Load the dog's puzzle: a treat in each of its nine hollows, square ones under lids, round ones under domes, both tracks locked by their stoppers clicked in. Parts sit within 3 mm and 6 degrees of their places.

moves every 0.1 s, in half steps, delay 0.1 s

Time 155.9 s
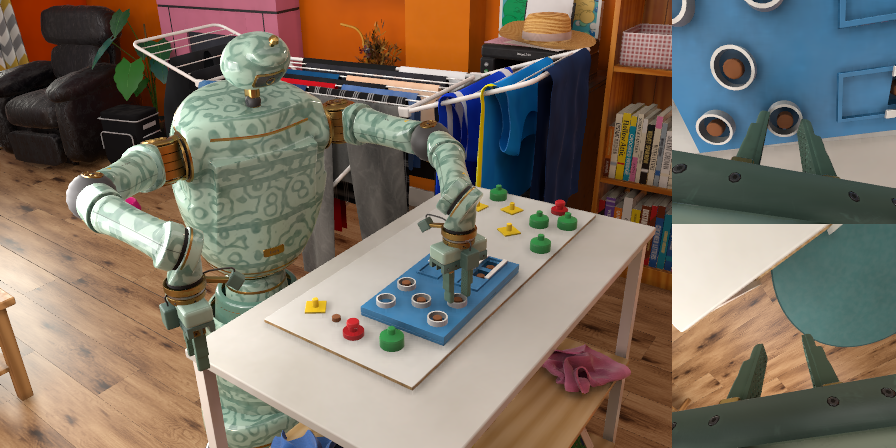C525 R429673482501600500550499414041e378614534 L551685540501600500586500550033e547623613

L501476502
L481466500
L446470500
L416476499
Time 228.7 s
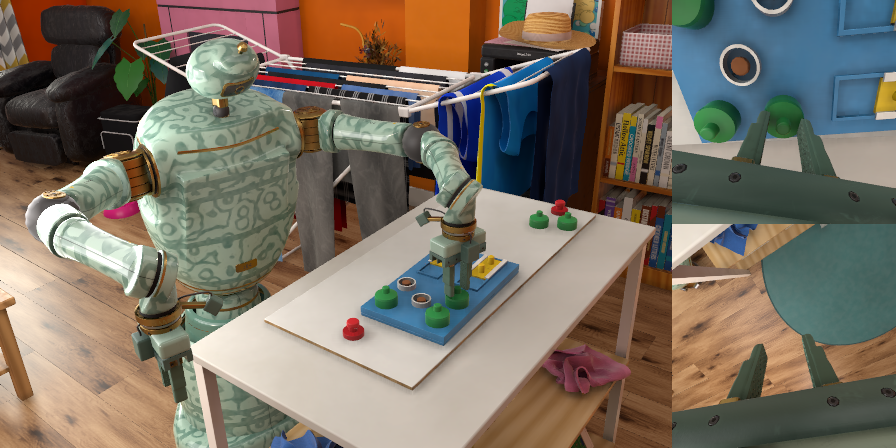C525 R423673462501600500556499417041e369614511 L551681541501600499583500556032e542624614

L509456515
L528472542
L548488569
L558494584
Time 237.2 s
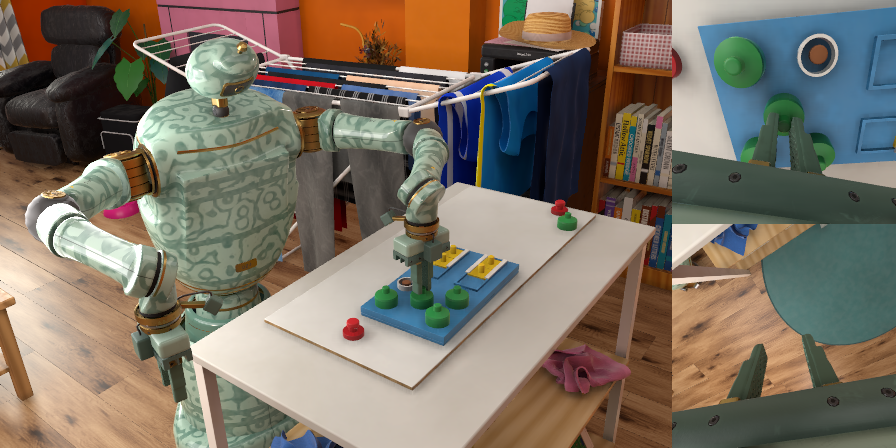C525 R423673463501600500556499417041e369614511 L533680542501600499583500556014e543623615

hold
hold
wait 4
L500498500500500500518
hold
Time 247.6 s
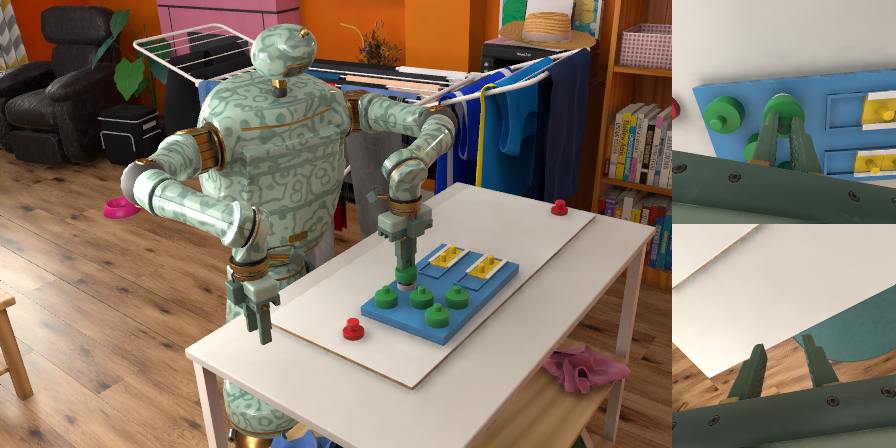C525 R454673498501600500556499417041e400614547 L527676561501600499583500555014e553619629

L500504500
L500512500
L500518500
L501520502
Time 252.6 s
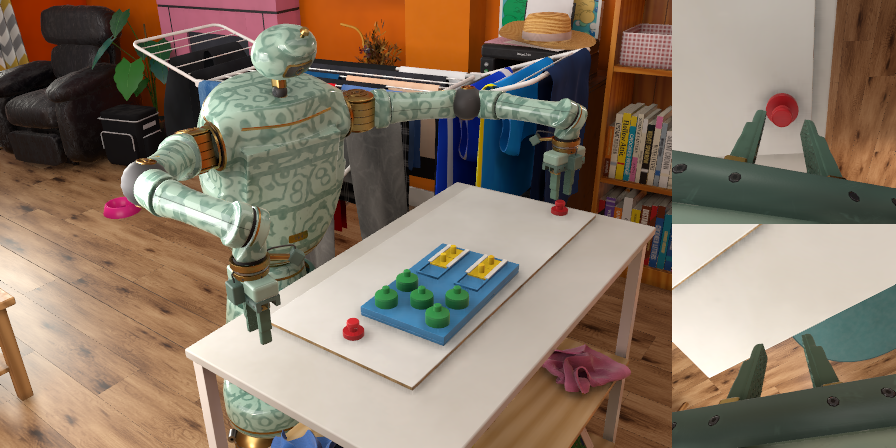C525 R454673499501600500556499417041e400614547 L640682655501600499583500555040e584627702

hold
L497500499
hold
hold
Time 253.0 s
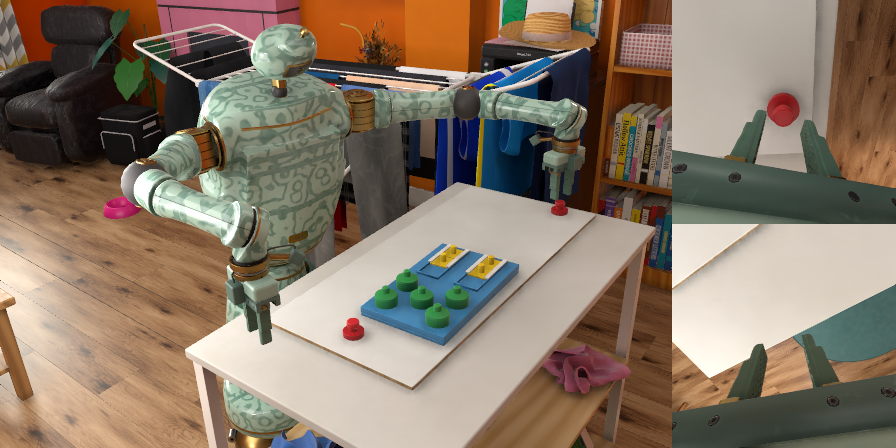C525 R454673499501600500556499417041e400614548 L639682654501600499583500555040e584627702

hold
L500518500
L501538497
L499540498
L500530500
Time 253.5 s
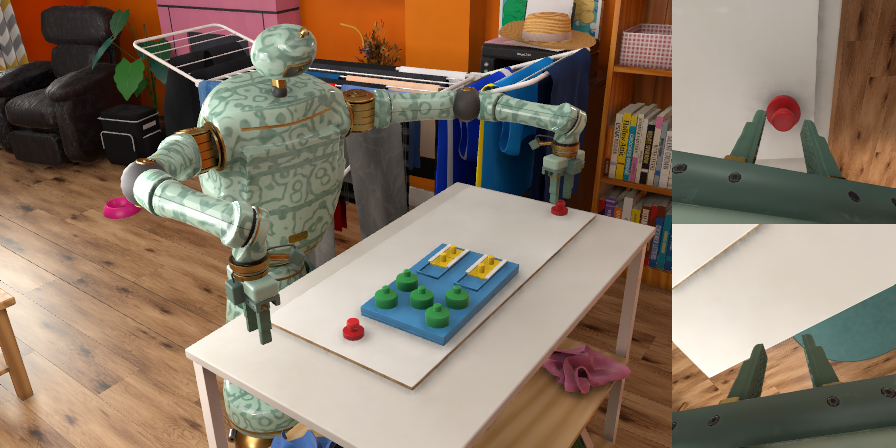C525 R454673499501600500556499417041e400614547 L639685654501600499583500555040e584629702

L499516503
hold
hold
hold
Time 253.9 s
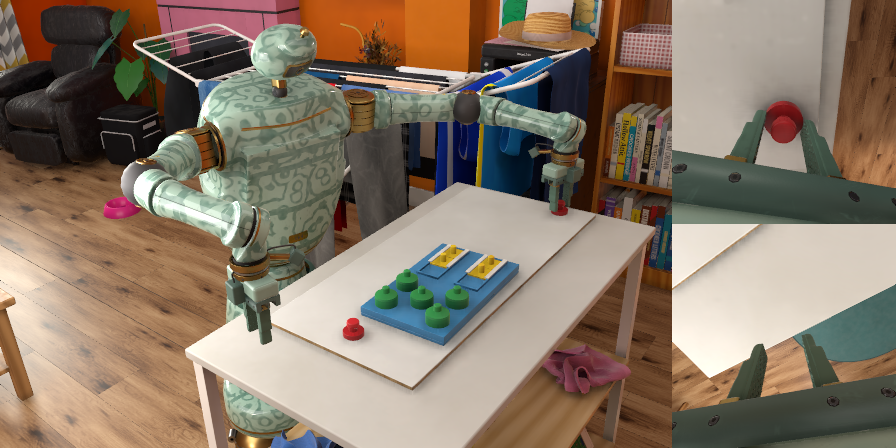C525 R454673499501600500556499417041e400614547 L639690654501600499583500555040e584630701

L498498501500500500460
hold
hold
hold
L500490500
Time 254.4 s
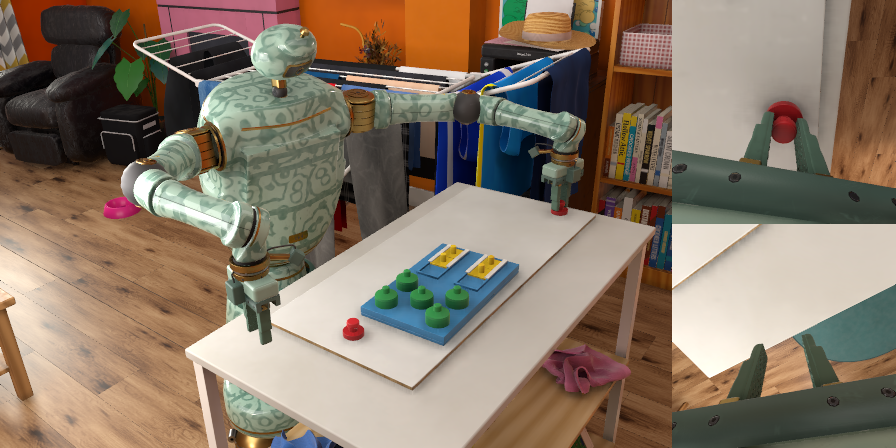C525 R454673499501600500556499417041e400614547 L639690654501600499583500555024e584630702

L500472500
L491456489
L474446469
L455448445e503478489
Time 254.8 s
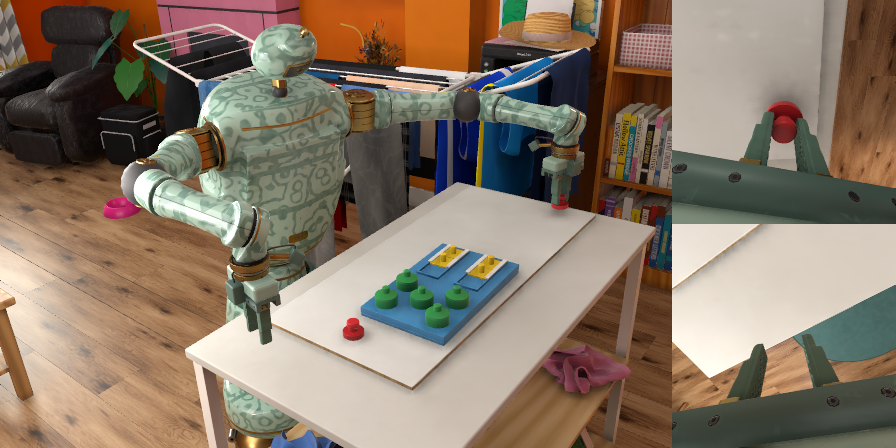C525 R454673499501600500556499417041e400614547 L639685653501600499583500555024e584629702

L440462427e504480479
L432474417
L429482412
L429486412
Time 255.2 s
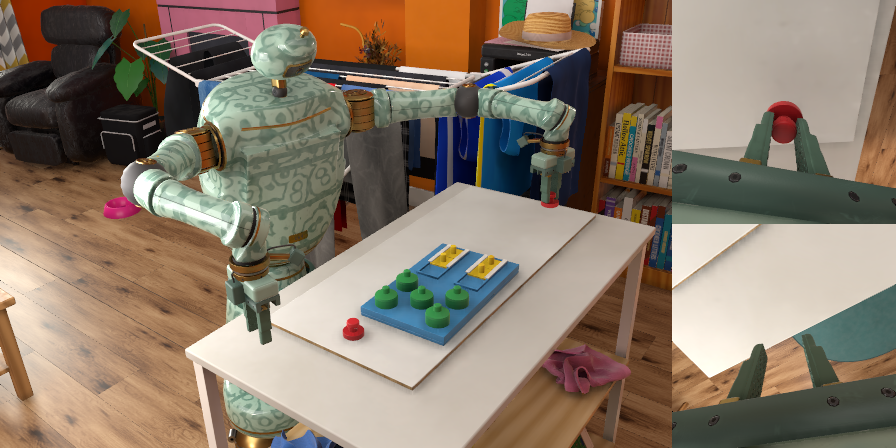C525 R454673499501600500556499417041e400614548 L626677637501600500583499555024e585625698

L426488412
L424490413
L427490413
L426492412
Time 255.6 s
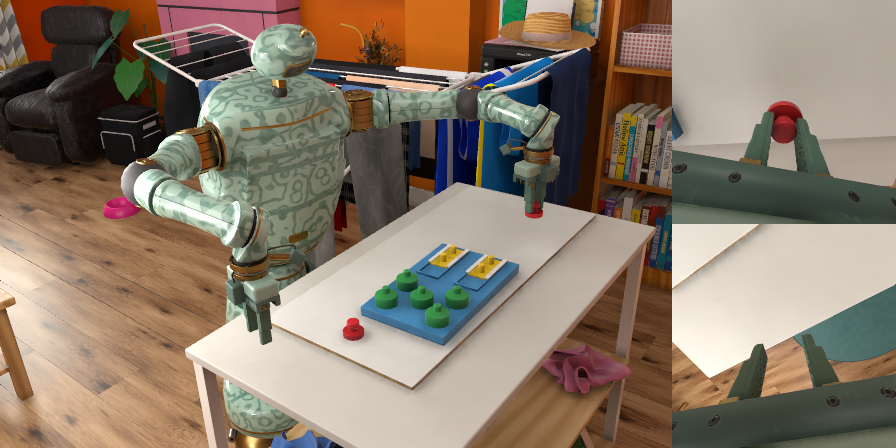C525 R454673499501600500556499417041e400614548 L610674618501600500583499555024e585624688

L426494412
L426496412
L427498413
L426500412
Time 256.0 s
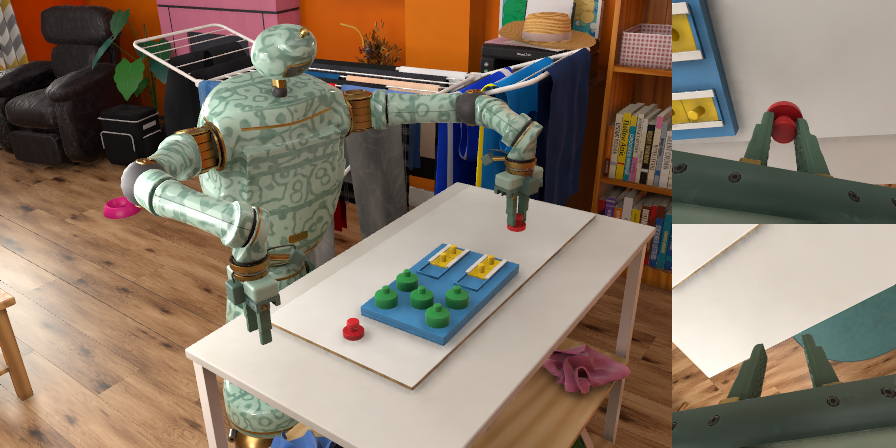C525 R454673499501600500556499417041e400614548 L594674599501600500583500555024e583622673

L426500412
L429502412e463492419
L429506412
L429508412
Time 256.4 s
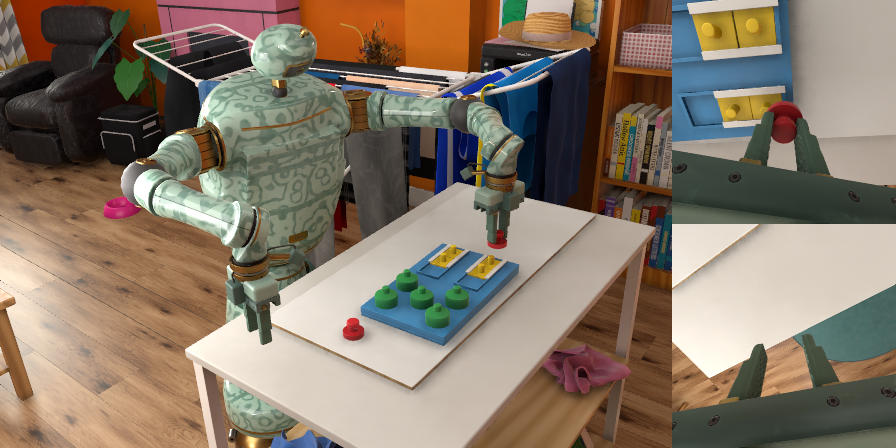C525 R454673499501600500556499417041e400614548 L579674580501600500583500555024e576621655

L429510412
L436516422
L452526443
L473526467
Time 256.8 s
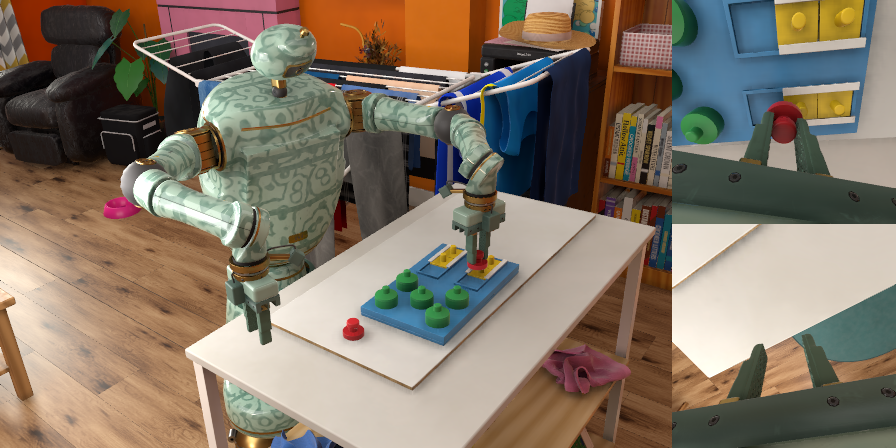C525 R454673498501600500556499417041e400614548 L565677563500600500583500555024e564622637

L490514487
hold
hold
hold
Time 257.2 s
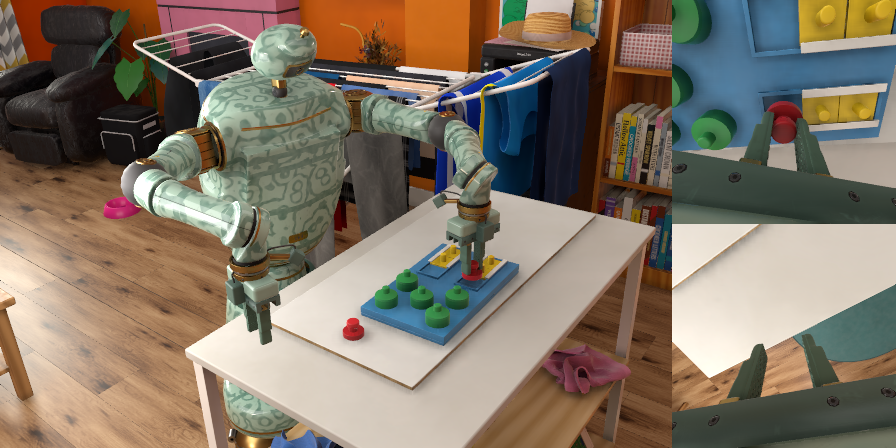C525 R454673499501600500556499417041e400614548 L562680560501600499583500555024e559625633

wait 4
L499506503
L498514504
L499518503
L498514501
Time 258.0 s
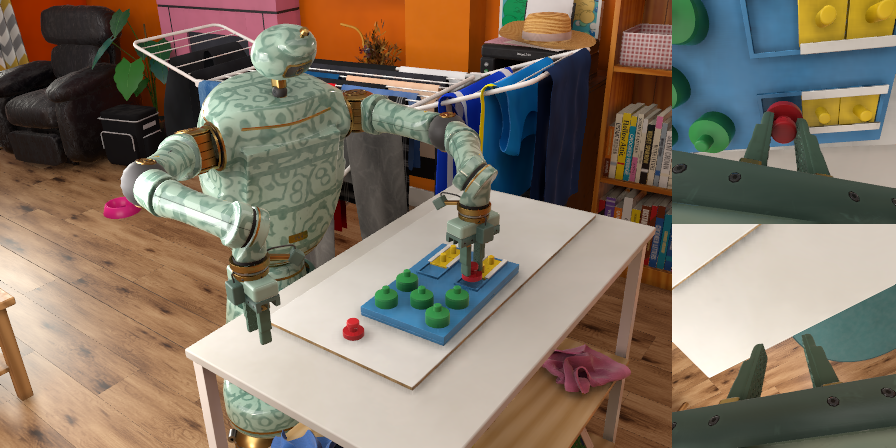C525 R454673499501600500556499417041e400614547 L562682561501600499583500555024e560626634

L498512501
L498510501
hold
L499504503
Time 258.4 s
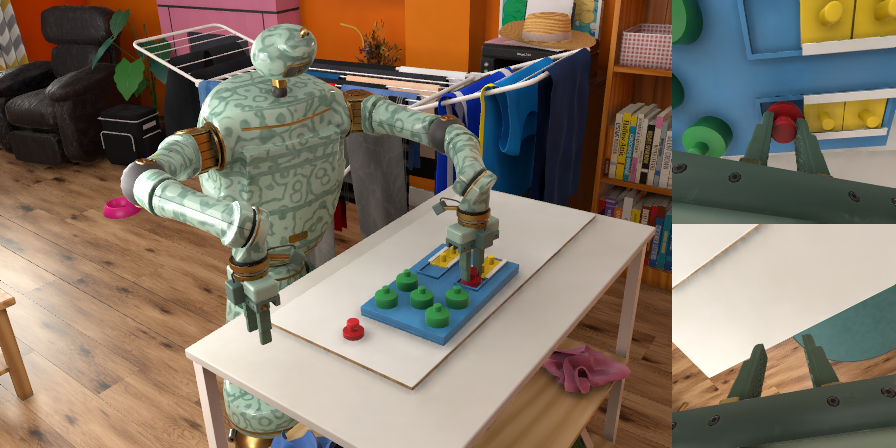C525 R454673499501600500556499417041e400614547 L562685561501600499583500555024e560627634

L499504503
L499504503
L499498503
hold
hold
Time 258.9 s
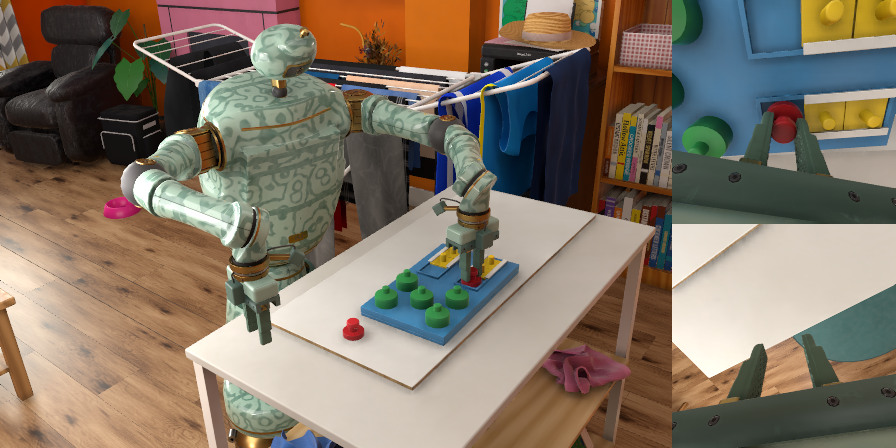C525 R454673498501600500556499417041e400614547 L562685560501600499583500555024e560627633

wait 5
L499498503500500500514
L499498503500500500512
hold
R512498509 L498480501
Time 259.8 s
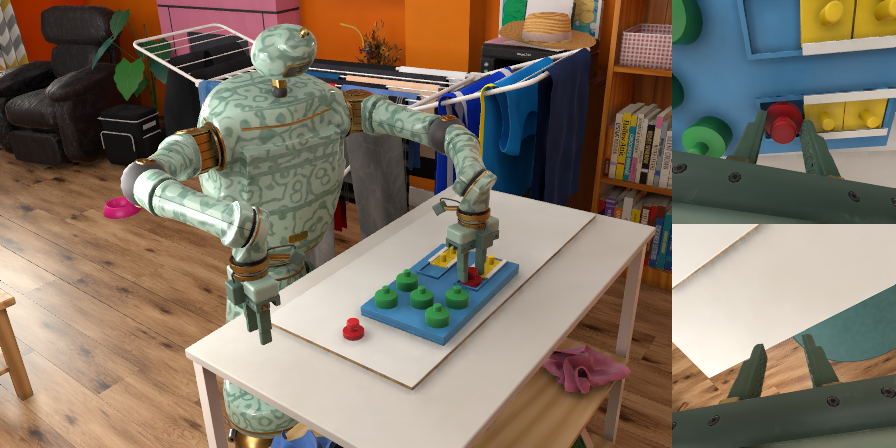C525 R454673499501600500556499417041e400614548 L562685561501600499583500555038e560627634

R534498522 L498454501
R551498535 L508446521
R559500539 L521460550
R564504543 L535472577
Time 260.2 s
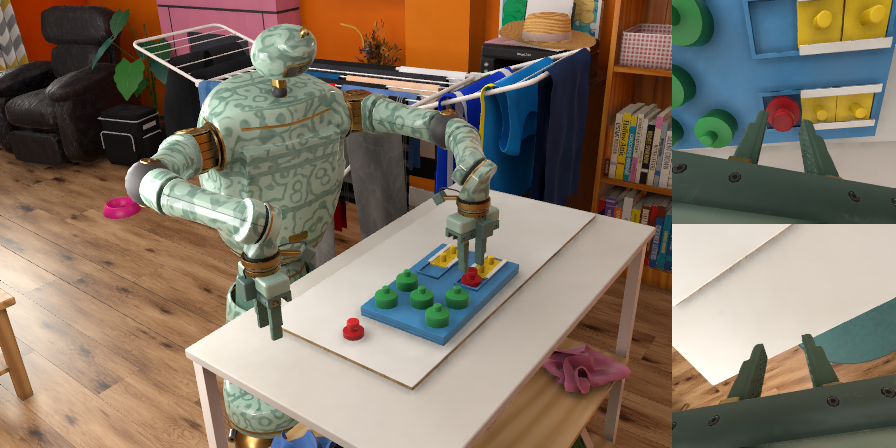C525 R460673502501600500556499417041e403614547 L562678562501600499583500555036e561623635

R566506544 L541476592
R564508543 L544480600
R562512542 L542484601
R562516542 L542488601
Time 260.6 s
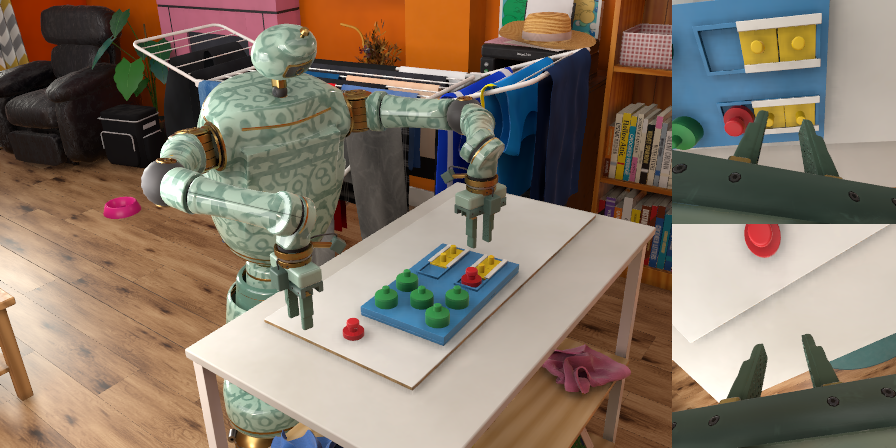C525 R474675511501600500556499417041e411614547 L571673579501600498583500555036e575620653

R562518542 L542494601
R561520543 L543500602
R561520540 L541504604
R554518535 L538506594
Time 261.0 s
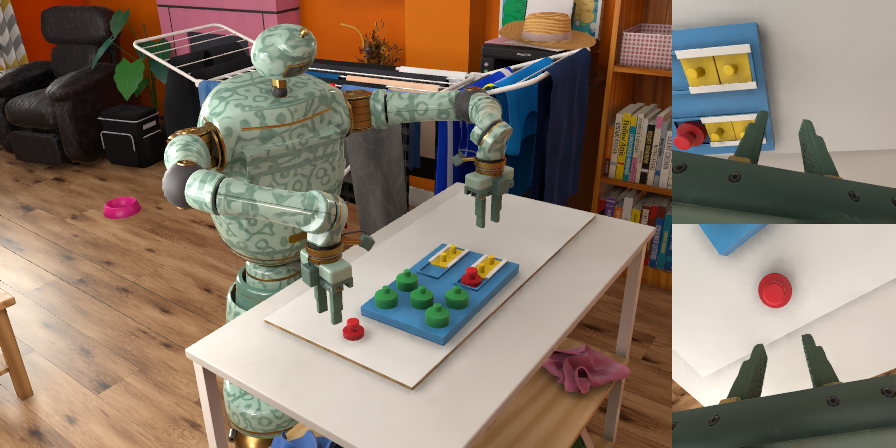C525 R487679520500600500556500417041e420616548 L580671600501600498583500555036e583620673

R543518528 L531506575
R525512518 L520504549
hold
R501500502
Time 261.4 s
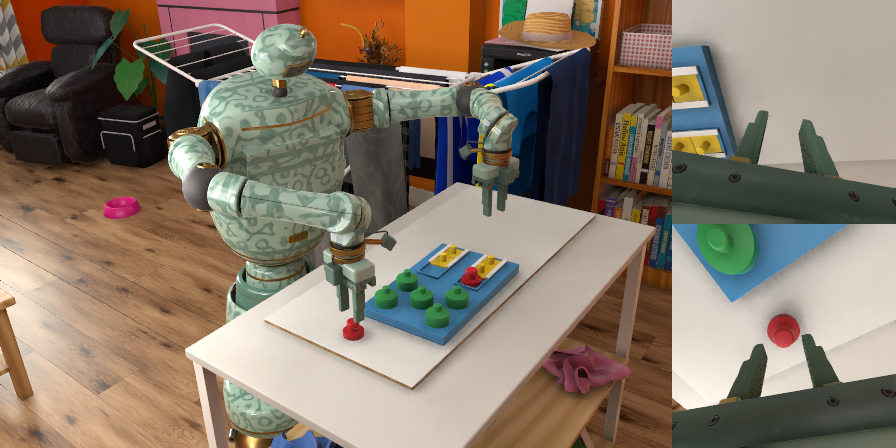C525 R497682525500600500556500417041e428619550 L586672616501600499583500555036e585622689

L498500501
hold
R498512501
R498532501
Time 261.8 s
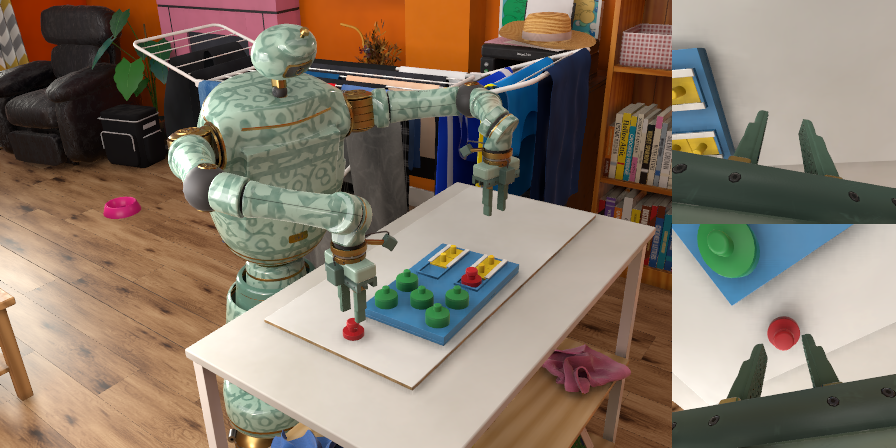C525 R497683526501600500556499417041e428619550 L586673616501600499583500555036e585622689

R498542501
R500536500
R499522503
hold
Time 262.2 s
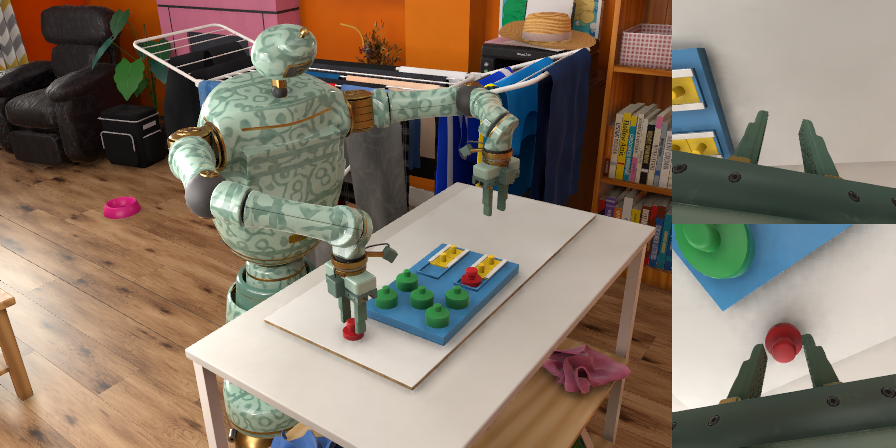C525 R497690525501600500556500417041e429623550 L586673616501600499583500555036e585622689

hold
R500498500500500500460
hold
hold
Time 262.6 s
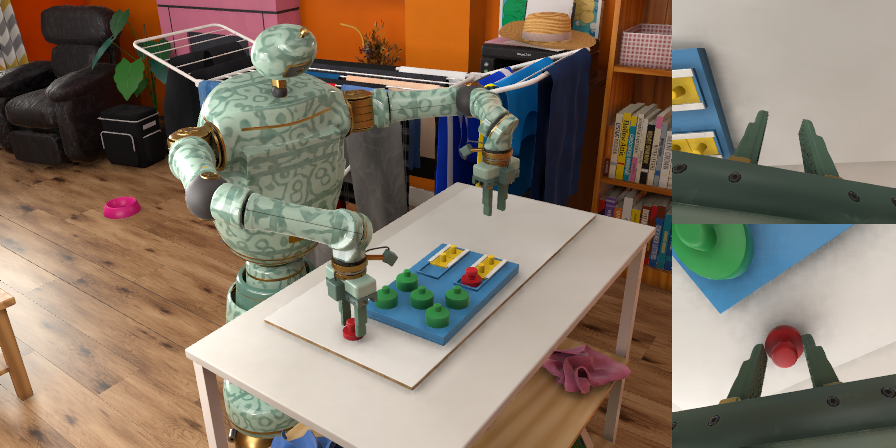C525 R497691526501600500556499417032e429624550 L586673616501600499583500555036e585622689

hold
R498498501
R498488501
R498470501
R509454511
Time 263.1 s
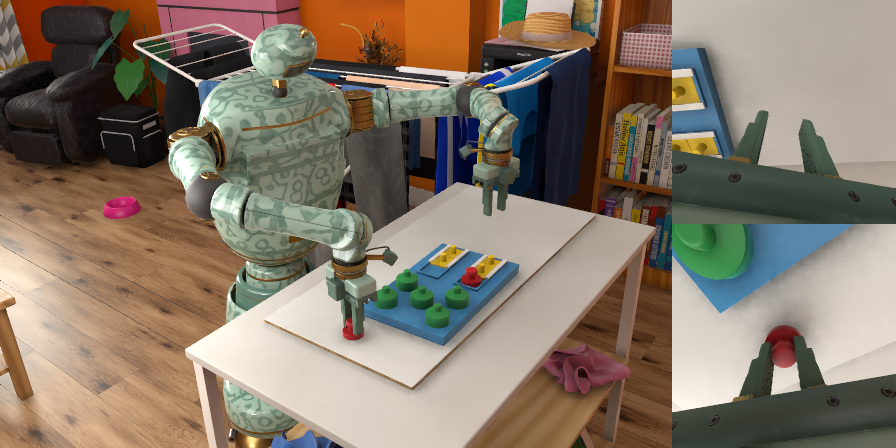C525 R497690526501600500556500417024e429623550 L586673616501600499583500555036e585622689

R523444526
R537440543
R545434552
R552440560
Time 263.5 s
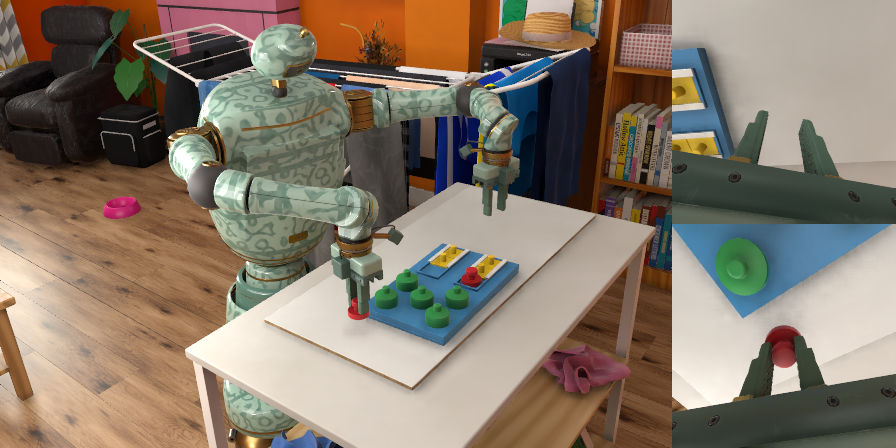C525 R501680530501600500556499417024e431617551 L586673616501600499583500555036e585622689

R559454563
R564470567
R565482573
R566494575
